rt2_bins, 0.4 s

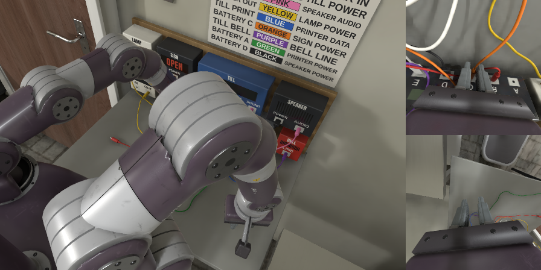R 271 -282 207, 13 6 -99, -43 90 0, 24. L 628 67 46, 46 5 -89, -1 100 5, 17. Base. Camera -50 -307 896, 57 26 -78, 48 -87 6

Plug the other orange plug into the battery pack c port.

0 128 128 128 128 128 128 190 128 127 128 128 128 128 255 128 128 128
